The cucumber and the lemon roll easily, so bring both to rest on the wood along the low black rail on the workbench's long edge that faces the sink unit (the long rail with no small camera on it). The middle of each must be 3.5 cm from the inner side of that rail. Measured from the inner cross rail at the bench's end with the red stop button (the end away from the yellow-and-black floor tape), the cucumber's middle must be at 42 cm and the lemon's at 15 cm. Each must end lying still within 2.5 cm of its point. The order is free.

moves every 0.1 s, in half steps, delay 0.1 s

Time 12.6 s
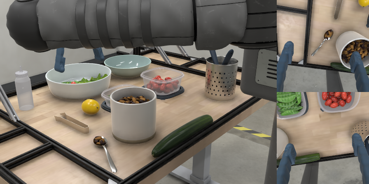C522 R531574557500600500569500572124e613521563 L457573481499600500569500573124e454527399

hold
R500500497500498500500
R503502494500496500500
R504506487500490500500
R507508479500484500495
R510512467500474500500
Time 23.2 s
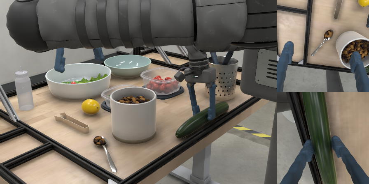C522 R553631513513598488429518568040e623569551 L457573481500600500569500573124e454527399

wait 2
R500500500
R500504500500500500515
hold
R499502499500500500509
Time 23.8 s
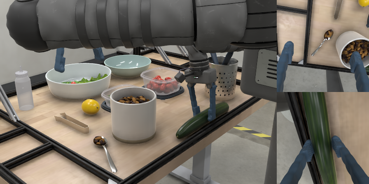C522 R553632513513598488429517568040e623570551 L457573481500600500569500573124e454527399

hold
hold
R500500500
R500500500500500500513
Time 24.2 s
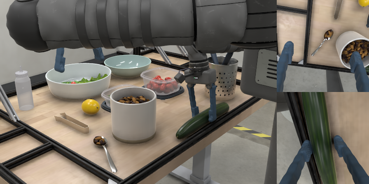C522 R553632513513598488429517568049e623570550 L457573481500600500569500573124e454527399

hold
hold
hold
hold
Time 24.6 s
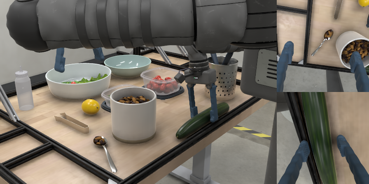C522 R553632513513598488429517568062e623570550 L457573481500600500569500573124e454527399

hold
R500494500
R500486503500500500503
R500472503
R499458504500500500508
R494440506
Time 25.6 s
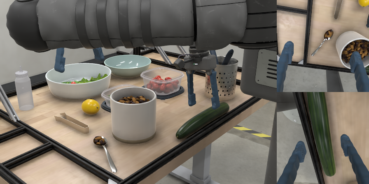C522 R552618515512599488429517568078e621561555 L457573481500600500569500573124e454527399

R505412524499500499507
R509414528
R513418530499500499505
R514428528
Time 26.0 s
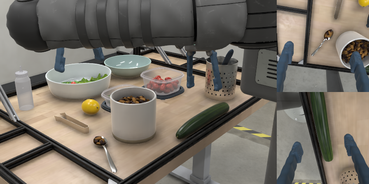C522 R552603519512599488428517568093e621550560 L457573481500600500569500573124e454527399

R516440524
R510456518
R506472511
R503486506
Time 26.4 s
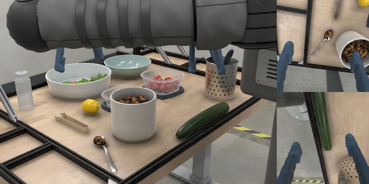C522 R555592523512599488428517568098e624541562 L457573481500600500569500573124e454527399

R501494501500500500504
hold
hold
hold
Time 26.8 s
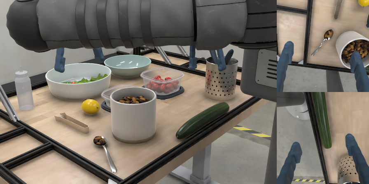C522 R555591524512599488428517568101e624540563 L457573481500600500569500573124e454527399

R500500500501500499497
hold
hold
R500500500500500500507
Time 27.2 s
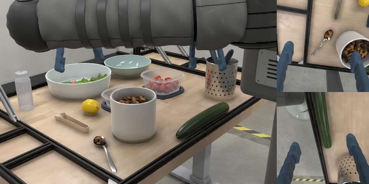C522 R555591524513599488429517568102e624539563 L457573481500600500569500573124e454527399

hold
hold
L499504507
L499510516501500501494
L498524531
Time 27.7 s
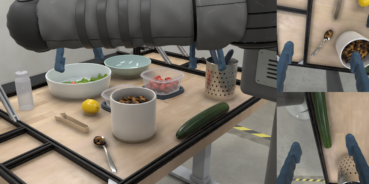C522 R555590524513599488429517568099e624539563 L457573481499600500569500573124e454527399

L496536547503500503487
L495548565504500504500
L495558582507500507493
L494564595507500507500
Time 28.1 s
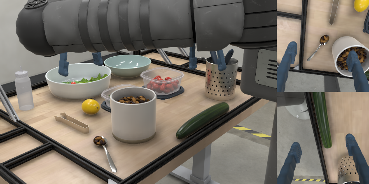C522 R555591524513599488429517568099e624539563 L456579490498600501569500573107e455531405

L494568603507500507493
L497572603509500508500e542556583
L500574600509500508492
L503572598509500508500
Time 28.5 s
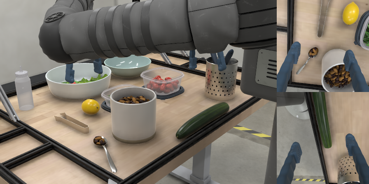C522 R555591524513599488429517568099e624539563 L455589504495600504569500573097e461539419

L503568598509500508493
L503566600509500508500
L498564599510500510496
L495560588
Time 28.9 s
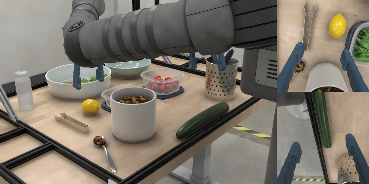C522 R555590524513599488429517568099e624539563 L456602523491599508569500573079e469546433

L494550572507500507500
L496536552506500506500
L498522537506500506500
L497512520
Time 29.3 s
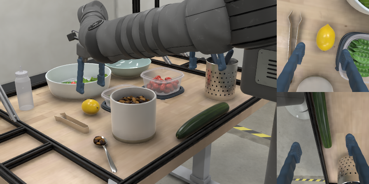C522 R555591524513599488429517568099e624539563 L455610534489599510569500573079e479547445

L499504510503500503503
L499502501501500501503
L500500500501500501503
L499500499500500500503
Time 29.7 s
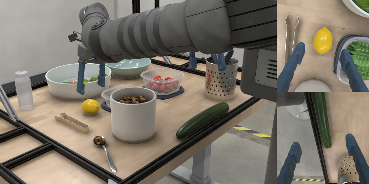C522 R555591524513599488429517568099e624539563 L455611536487598512569500573081e481547446

L500500500500500500495
hold
hold
L500500500500500500505
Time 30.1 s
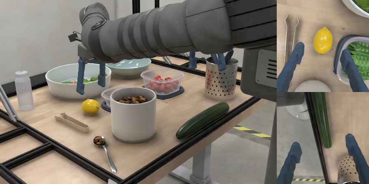C522 R555591524513599488429517568099e624539563 L455611536487598512569500573082e480548446

hold
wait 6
L499504501500500500491
L497512503
L494524506
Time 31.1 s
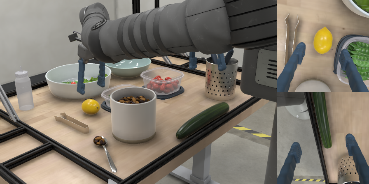C522 R555591524513599488429517568099e624539563 L455612536487598512569500573077e481548446

L493538507
L493550510
L493560510
L492564509
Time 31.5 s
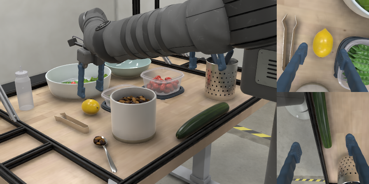C522 R555591524513599488429517568099e624539563 L454617537488599512569500573068e483549449

L493566507
L494560506
L496552504
L497538503
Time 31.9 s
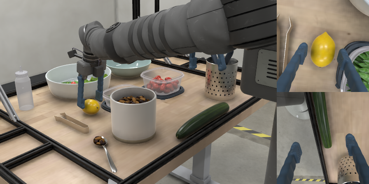C522 R555591524513599488429517568099e624539563 L453628538488599511569500573068e489550453

L497526503
hold
L501506504
hold
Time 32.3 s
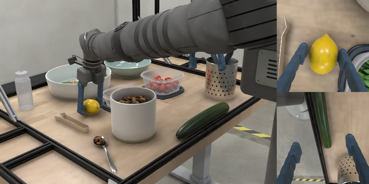C522 R555590524513599488429517568099e624539563 L452633539487599512569500573068e494550456

hold
hold
L500500500500500500480
hold
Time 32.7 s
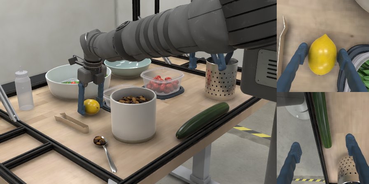C522 R555591524513599488429517568099e624539563 L452633539487598512569500573068e494550457

hold
hold
hold
hold
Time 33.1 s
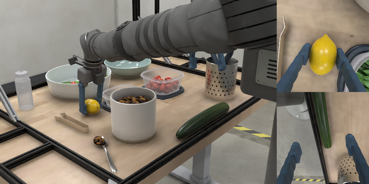C522 R555591524513599488429517568099e624539563 L452633539487598512569500573052e494550457

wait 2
L499492499
L500484497500500500505
L499466496
L501452496500500500504
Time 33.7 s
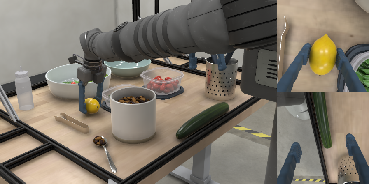C522 R555591524513599488429517568099e624539563 L452632539487598512569500573052e493550456

L503430491
L505414486
L505400474e440482453
L507392465
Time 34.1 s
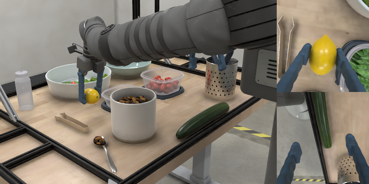C522 R555591524513599488429517568099e624539563 L453620537486598512569500573051e486551450

L506392450
L509398436
L515408422
L522420412
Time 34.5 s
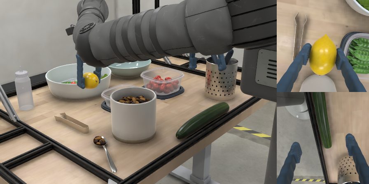C522 R555591524512599488429517568099e624539563 L454603529486598513569500573051e475548439

L531436402
L541454395
L547470392
L551480390
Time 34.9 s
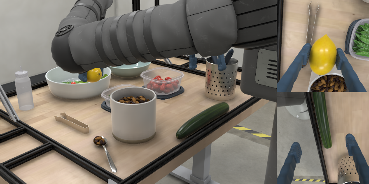C522 R555591524512599488429517568099e624539563 L459593515486598513569500573051e465546424

L557486396
L565490402
L575496409
L585502413
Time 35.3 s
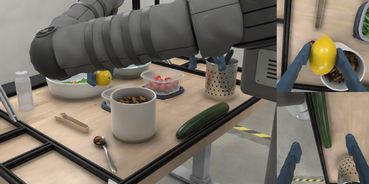C522 R555591524512599488429517568099e624539563 L468590497486598513569500573051e458544409

L591506415e488490455
L594510418
L590514417
L582522416
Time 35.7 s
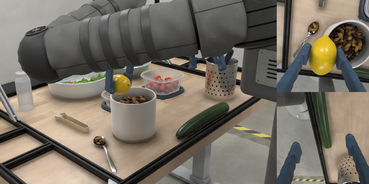C522 R555591524513599488429517568099e624539563 L484591481486598513569500573051e456542400

L577538424e501518470
L571560438
L562584457
L552598470
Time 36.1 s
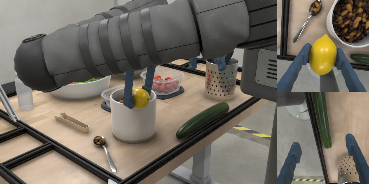C522 R555591524513599488429517568099e624539563 L497598469487598512569500573051e456544395

L538604481e528582486
L525600488
L514588494
L507572496
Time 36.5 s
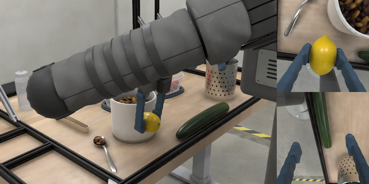C522 R555591524513599488429517568099e624539563 L503615466487599511569501573051e460557393

L504550496
L503532497
L501516499
hold
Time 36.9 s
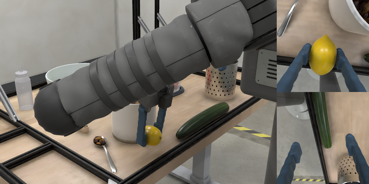C522 R555591524513599488429517568099e624539563 L504624465487598512569500573051e463564390

L500502500
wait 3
L500502500
L503506500
L503514500
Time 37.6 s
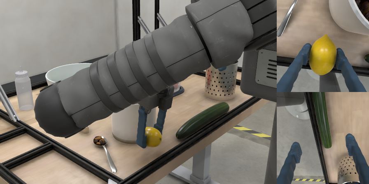C522 R555591524513599488429517568099e624539563 L504624465487598512569500573051e463564390

L504522501
L503528503
L504532501
L501530501
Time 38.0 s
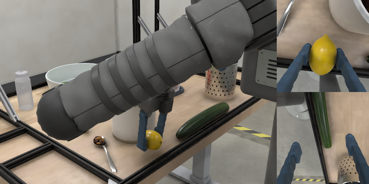C522 R555591524513599488429517568099e624539563 L505628466487598512569500573051e464566389

L501526499
L501520499
L501514499
hold
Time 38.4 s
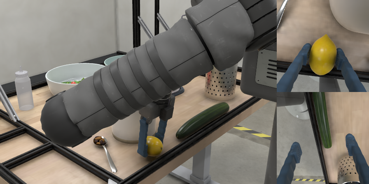C522 R555591524513599488429517568099e624539563 L505632466487598512569500573051e466569389

hold
hold
L500500500500500500515
hold
L500500500500500500510
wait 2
